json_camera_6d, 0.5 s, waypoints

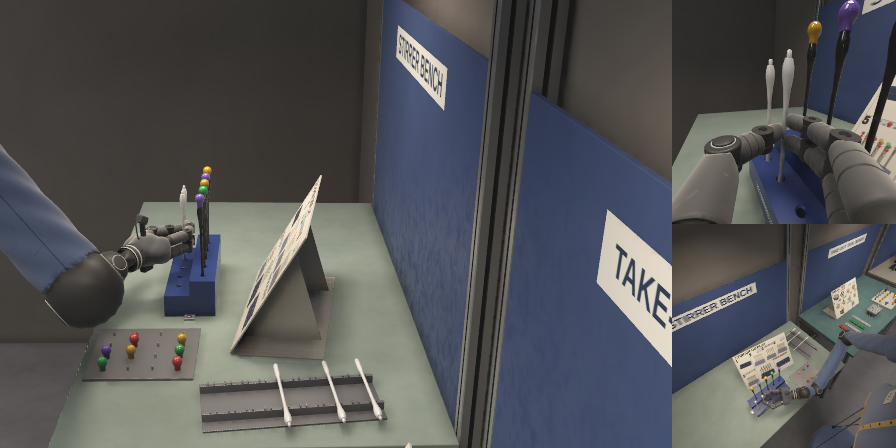R -369 17 2073, 43 -30 85, 90 17 -39, 0, tips 0 -12 176, 15 11 178, -15 11 178. Base. Camera 866, 3 -94 -34
{"arm": {"position": [-0.369, 0.017, 2.073], "rotation": [0.032, -0.938, -0.346, 0.904, 0.174, -0.389], "gripper": 0.000, "thumb": [0.000, -0.012, 0.176], "index": [0.015, 0.011, 0.178], "middle": [-0.015, 0.011, 0.178]}, "base": [0.000, 0.000, 0.000]}

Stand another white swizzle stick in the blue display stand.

{"arm": {"position": [-0.368, 0.021, 2.073], "rotation": [0.032, -0.938, -0.345, 0.904, 0.174, -0.390], "gripper": 0.000, "thumb": [0.000, -0.008, 0.174], "index": [0.015, 0.006, 0.177], "middle": [-0.015, 0.007, 0.177]}, "base": [0.000, 0.000, 0.000]}
